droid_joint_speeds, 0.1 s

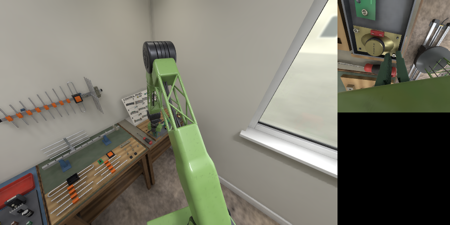R joints -7 42 120 -1 18 39, 741 81 17, 0 0 -100, -52 -85 0, 13. Torso joints 615. Base. Camera 25 170 760, 79 -23 -56, -28 -96 0

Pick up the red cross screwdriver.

[0.00, -0.08, 0.00, 0.00, 0.08, 0.00, 0.84, 0.000, 0.000, 0.000, 0.00]
